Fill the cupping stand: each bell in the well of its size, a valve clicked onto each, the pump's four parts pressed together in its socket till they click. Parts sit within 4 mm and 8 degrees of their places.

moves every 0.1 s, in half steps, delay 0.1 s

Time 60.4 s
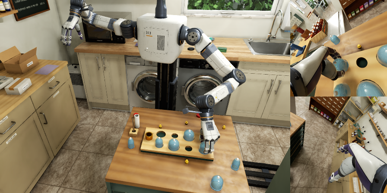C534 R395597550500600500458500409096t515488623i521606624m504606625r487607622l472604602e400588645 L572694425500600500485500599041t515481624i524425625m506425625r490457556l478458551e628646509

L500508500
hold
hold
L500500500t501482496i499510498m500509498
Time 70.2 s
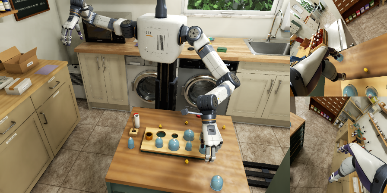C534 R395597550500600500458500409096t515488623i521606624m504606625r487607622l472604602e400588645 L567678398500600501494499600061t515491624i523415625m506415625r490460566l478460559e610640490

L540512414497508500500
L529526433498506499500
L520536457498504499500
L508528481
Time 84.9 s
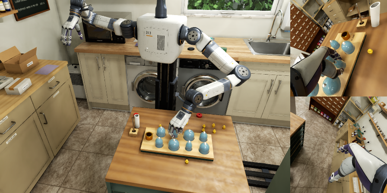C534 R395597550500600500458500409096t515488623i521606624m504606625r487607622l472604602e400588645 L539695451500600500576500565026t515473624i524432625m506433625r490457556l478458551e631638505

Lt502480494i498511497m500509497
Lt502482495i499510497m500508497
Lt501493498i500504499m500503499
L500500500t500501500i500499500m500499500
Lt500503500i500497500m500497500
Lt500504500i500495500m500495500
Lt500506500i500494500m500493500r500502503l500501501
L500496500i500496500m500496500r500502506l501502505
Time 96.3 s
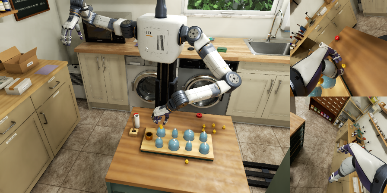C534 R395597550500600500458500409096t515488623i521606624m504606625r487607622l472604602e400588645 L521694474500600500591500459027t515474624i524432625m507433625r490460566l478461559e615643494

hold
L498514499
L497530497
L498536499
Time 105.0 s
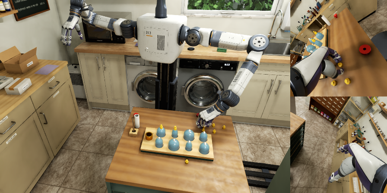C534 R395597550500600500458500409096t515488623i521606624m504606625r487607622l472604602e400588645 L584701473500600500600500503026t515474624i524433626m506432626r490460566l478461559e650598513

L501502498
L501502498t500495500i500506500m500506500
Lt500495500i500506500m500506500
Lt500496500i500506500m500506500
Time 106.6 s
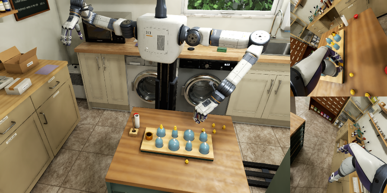C534 R395597550500600500458500409096t515488623i521606624m504606625r487607622l472604602e400588645 L570681459500600501595500532007t515465624i524443625m506444625r490460559l479460554e649598513

L438486441500466500500r500499498l500499498
L445492447499472502500
L458500457497482500500
L475504477498490499500r500499499l500499499
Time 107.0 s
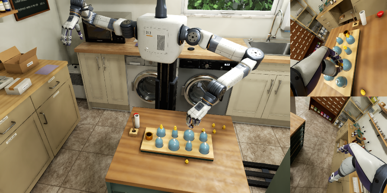C534 R395597550500600500458500409096t515488623i521606624m504606625r487607622l472604602e400588645 L558679448500600501587500550007t515465624i524443625m506444625r490459557l478459552e644618509

L491502492
hold
Lr499499499
hold
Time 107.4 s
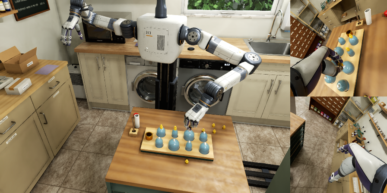C534 R395597550500600500458500409096t515488623i521606624m504606625r487607622l472604602e400588645 L557680447500600500586500551007t515465624i524443625m506444625r490458556l478458551e643621508

L499504502
L500510503
L500512503
L502512501
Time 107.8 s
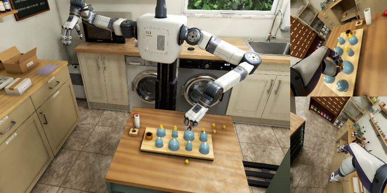C534 R395598550500600500458500409096t515488623i521606624m504606625r487607622l472604602e400588645 L557681448500600500586500551007t515465624i524443625m506444625r490458556l478458551e643621508

L500512500
L500512500
L500512500
L499512502
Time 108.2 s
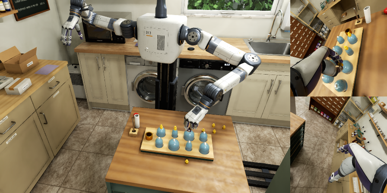C534 R395597550500600500458500409096t515488623i521606624m504606625r487607622l472604602e400588645 L557684448500600500586500551007t515465624i525443625m506444625r490458556l478458551e642622509

L499512502
L500512500
L500512500
hold
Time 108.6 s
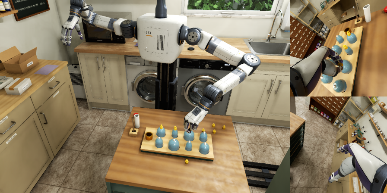C534 R395597550500600500458500409096t515488623i521606624m504606625r487607622l472604602e400588645 L557685448500600500586500551006t515465624i524443625m506444625r490458556l478458551e642623509

L500500500
hold
hold
hold
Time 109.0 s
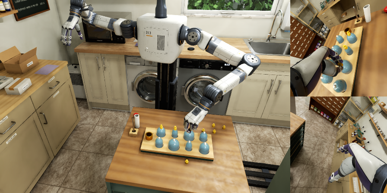C534 R395598550500600500458500409096t515488623i521606624m504606625r487607622l472604602e400588645 L557685448500600500586500551006t514465624i524443625m506444625r490458556l478458551e642623509

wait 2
L500500500t501491498i499505499m500503499
Lt500499500i500500501m500500501
Lt500502500i500498500m500498500
Lt500504499i500496499m500496499
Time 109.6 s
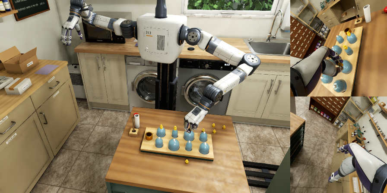C534 R395597550500600500458500409096t515488623i521606624m504606625r487607622l472604602e400588645 L557685448500600500586500551010t514467624i525442626m506443626r490458556l478458551e642623509

Lt500508500i501488500m500490499r500501502l500501501
L500494500t501508500i499490499m500489500r501503503l501502504
L504462501t501504501i499495500m500493501r500502506l500501503
L512434507m500498500r500501504l501502505
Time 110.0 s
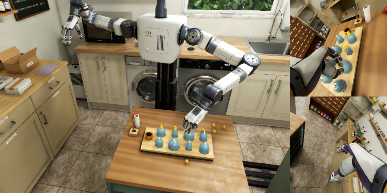C534 R395597549500600500458500409096t515488623i521606624m504606625r487607622l472604602e400588645 L557682448500600500586500551028t515475624i524432625m506432625r490460559l478459554e643621509

L541442526t500499500m500501500r500500503l500500503
L568472546m500501500r500500502
L582508555r500500502l500500502
L585534557502498501500r500500502
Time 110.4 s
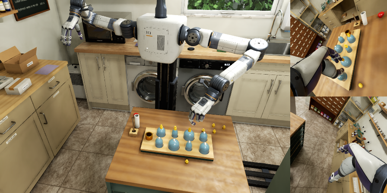C534 R396597550500600500458500409096t515488623i521606624m504606625r487607622l472604602e400588645 L569675456500600500586500551026t515474624i524432626m506433625r490460563l478460557e650593513

L583546556r500500502
L584546552500498500500r500500502
L578544547500498500500l501501501
L572540544500498500500
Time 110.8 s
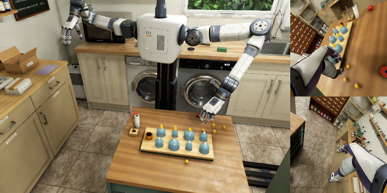C534 R395598549500600500458500409096t515488623i521606624m504606625r487607622l472604602e400588645 L587685467500600500585500553026t515473624i524432626m506433625r490460565l478460559e650579518

L564542542
L555548537
L537544528
L517524514
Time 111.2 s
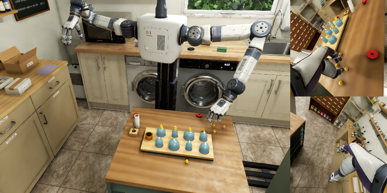C534 R396597550500600500458500409096t515488623i521606624m504606625r487607622l472604602e400588645 L598694474499600500585501553026t515473624i524432626m506433625r490460566l479461559e654584525

hold
hold
L502500501
hold
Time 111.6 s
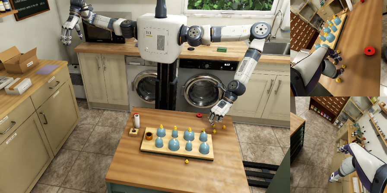C534 R395597550500600500458500409096t515488623i521606624m504606625r487607622l472604602e400588645 L598694475500600500585500553026t515473624i524432626m506433625r490460566l479461559e654584526

L502500501500498500500
L500500500
hold
L500508500
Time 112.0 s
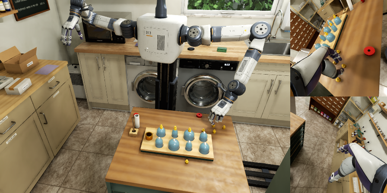C534 R395597550500600500458500409096t515488623i521606624m504606625r487607622l472604602e400588645 L598694475500600500584500554026t515473624i524432626m506433625r490460566l479461559e654584526

L500522500
L500530500
L500532500
L500524500
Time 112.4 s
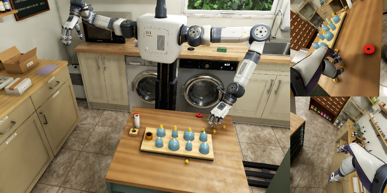C534 R395597550500600500458500409096t515488623i521606624m504606625r487607622l472604602e400588645 L599700475500600500584500554026t515473624i524432626m506433625r490460566l479461559e654588524

hold
hold
hold
hold
L502502501t500496500i500506500m500504500
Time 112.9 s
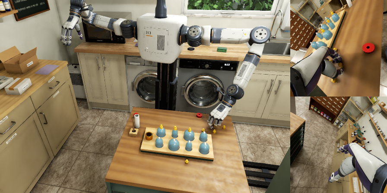C534 R395597550500600500458500409096t515488623i521606624m504606625r487607622l472604602e400588645 L598701475500600500584500554026t515473624i524432626m506433625r490460566l479461559e654589524

L500504500m500505500
L500504500t500496500i500506500m500505500
Lt500496500i500506500m500505500
Lt500496500i500506500m500505500
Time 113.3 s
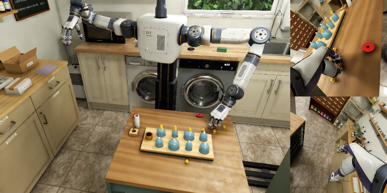C534 R395597550500600500458500409096t515488623i521606624m504606625r487607622l472604602e400588645 L599702475500600500584500554015t515469624i524440626m506439625r490460566l479461559e654590524

Lt500496500i500506500m500505500
Lt500498500i499507499m500505500
L498496499i499503499m500501499
L492476488500498500500t501491497i499504498m500503498r500499499l500500499
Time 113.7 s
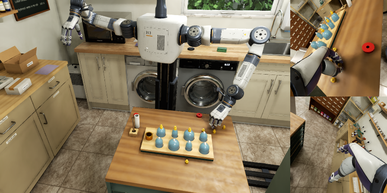C534 R395597550500600500458500409096t515488623i521606624m504606625r487607622l472604602e400588645 L598701475500600500584500554010t515468625i524445626m506443626r490460566l479461559e654590524

L484456476500494500500t502484495i498506498m500505497r500500497l500500497
L479456469500490500500t501486496i499505498m500504498l501500497
L474466468500490500500t501488497i498506498m500505498r500500497
L476472467500490500500t501489496i499507497r500500497l501499497e485476472
